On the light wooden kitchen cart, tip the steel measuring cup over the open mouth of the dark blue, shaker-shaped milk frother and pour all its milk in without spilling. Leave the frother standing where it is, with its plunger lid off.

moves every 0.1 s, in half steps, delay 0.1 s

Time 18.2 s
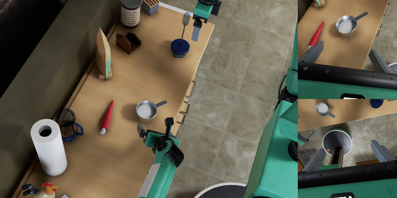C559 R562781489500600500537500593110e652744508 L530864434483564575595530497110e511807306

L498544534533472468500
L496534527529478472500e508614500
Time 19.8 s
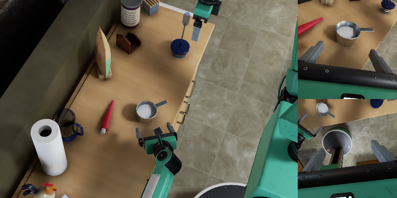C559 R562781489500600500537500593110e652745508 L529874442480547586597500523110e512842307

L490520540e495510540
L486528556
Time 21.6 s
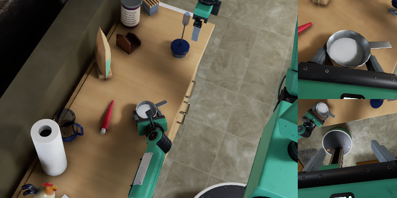C559 R562782489500600500537500593110e652745508 L523887467480547586597500523079e511850330

hold
hold
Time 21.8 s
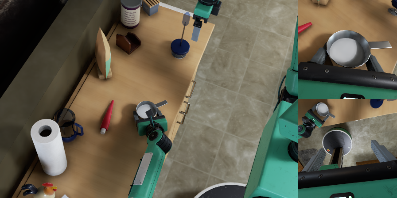C559 R562782489500600500537500593110e652745508 L523887467480547586597500523079e511850330

hold
hold
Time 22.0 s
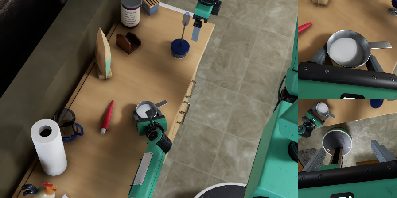C559 R562782489500600500537500593110e652745508 L523887467480547586597500523079e511850330

L500490497
L501480496
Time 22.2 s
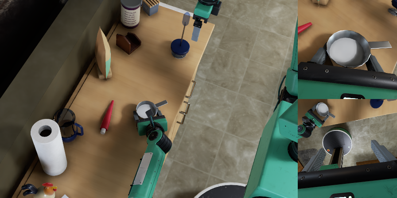C559 R562782489500600500537500593110e652745508 L523887467480547586597500523079e511850330

L501462496
L498446496e492458500
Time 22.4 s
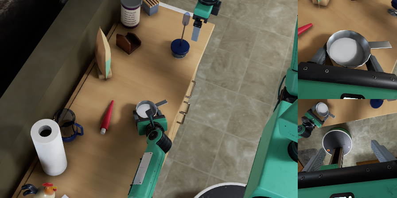C559 R562782489500600500537500593110e652745508 L523885467480547586597500523079e511849330

L493426496501494501500
L486414495501486501500e490450507
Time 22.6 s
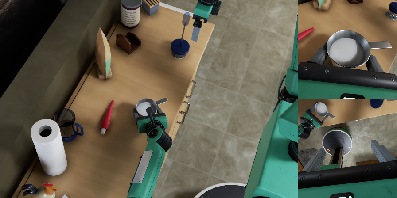C559 R562781489500600500537500593110e652745508 L523880466480547586597500523079e510845330

L477422492500476500500
L471436492500470500500
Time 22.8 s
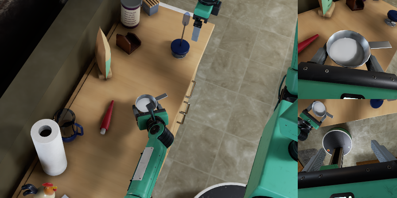C559 R562782489500600500537500593110e652744508 L521871466475547585596500528079e509840330

L469450492500466500500e499488524
L467458491500464500500
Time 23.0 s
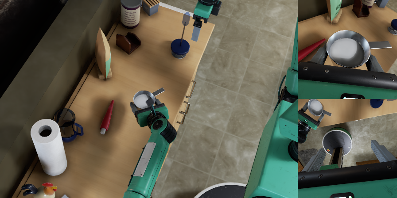C559 R562782489500600500537500593110e652745508 L518864465466547582592500538079e509837332

L469466490501466501500
L469472490501466501500
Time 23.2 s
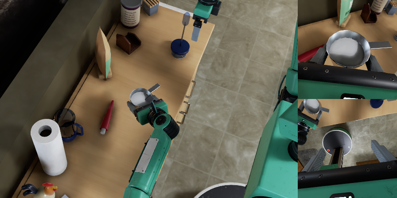C559 R562782489500600500537500593110e652745508 L515860464456547576587500550079e509836335

L467474491500466500500e502490532
L464478488500466500500
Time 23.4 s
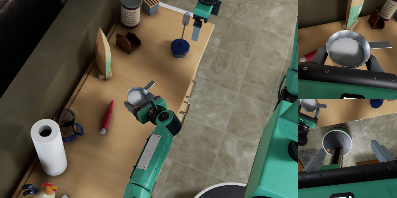C559 R562782489500600500537500593110e652745508 L512858464449547572582500558079e509836337

L463482487500466500500
L460484484500464500500
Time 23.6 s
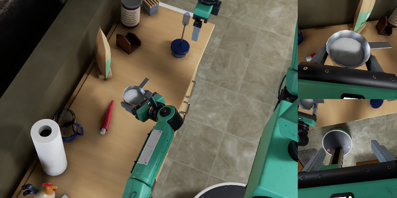C559 R562781489500600500537500593110e652744508 L507855463439547563572500570079e509834341

L459484486501466501500
L459486486501466501500e504488528
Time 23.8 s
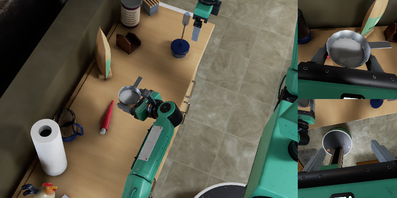C559 R562782489500600500537500593110e652744508 L503853461431548555562500578079e509834344

L460488484500466500500e502470530
L460490484499466501500e502458530
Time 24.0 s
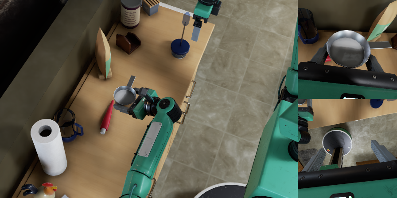C559 R562782489500600500537500593110e652745508 L498852460425547546552500586079e510833347

L457490484499466501500e504454528
L451490482500466500500e505452530
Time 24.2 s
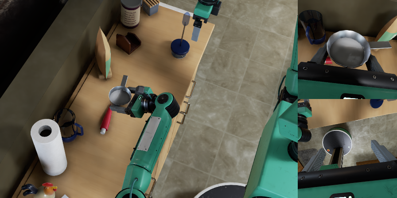C559 R562782489500600500537500593110e652745508 L494852459420547538543500590079e510829350

L450492480500466500500e506458525
L443496479500466500500e508462527
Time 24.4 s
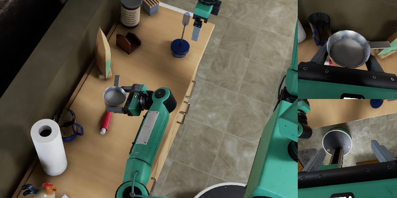C559 R562782489500600500537500593110e652745508 L488851457415547525529500596080e511823353

Re496496502 L436500478500468500500e509456525
L433506475500470500500e511456524
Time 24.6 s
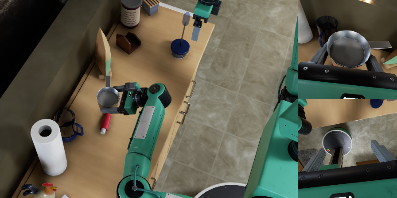C559 R562781489500600500537500593110e652744508 L482850455413547514516500599080e511819356

L437502476500478500500e507464513
L447496480501486501500
